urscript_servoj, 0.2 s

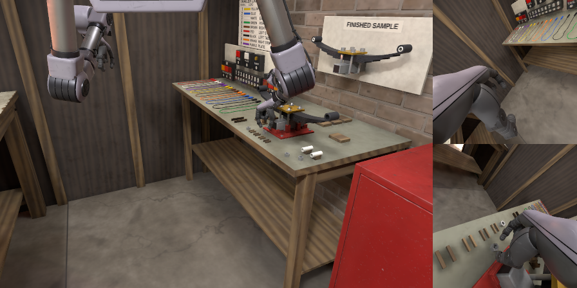R joints -6 24 89 53 -54 -63, 423 -362 899, 13 -8 -99, 67 75 3, 13, tips 15 26 124, 22 65 126, 5 44 74, -11 40 65, -27 37 59. L joints 1 10 129 8 -92 6, 441 299 1143, 0 0 -100, -100 1 0, 38, tips 15 -10 115, 24 -82 117, 5 -43 74, -11 -40 66, -27 -38 59. Torso joints 758. Base. Camera -770 -140 1353, 91 -1 -41, -1 -100 -1
servoj([-0.0978, 0.4219, 1.5490, 0.9234, -0.9410, -1.0923]) # right
rq_move(219) # right
set_thumb([0.015, 0.026, 0.124]) # right
set_index([0.022, 0.065, 0.126]) # right
set_middle([0.005, 0.044, 0.074]) # right
set_ring([-0.011, 0.040, 0.065]) # right
set_little([-0.027, 0.037, 0.059]) # right
servoj([0.0132, 0.1747, 2.2557, 0.1442, -1.6139, 0.1046]) # left
rq_move(154) # left
set_thumb([0.015, -0.010, 0.115]) # left
set_index([0.024, -0.082, 0.117]) # left
set_middle([0.005, -0.043, 0.074]) # left
set_ring([-0.011, -0.040, 0.066]) # left
set_little([-0.027, -0.038, 0.059]) # left
set_torso([0.758])
set_base([0.000, 0.000, 0.0000])

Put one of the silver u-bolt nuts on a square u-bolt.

servoj([-0.0989, 0.4211, 1.5504, 0.9201, -0.9388, -1.0869]) # right
rq_move(246) # right
set_thumb([0.015, 0.030, 0.124]) # right
set_index([0.022, 0.062, 0.124]) # right
set_middle([0.005, 0.044, 0.072]) # right
set_ring([-0.011, 0.040, 0.064]) # right
set_little([-0.027, 0.037, 0.058]) # right
rq_move(155) # left
set_thumb([0.016, -0.010, 0.115]) # left
set_base([0.000, 0.000, -0.0001])
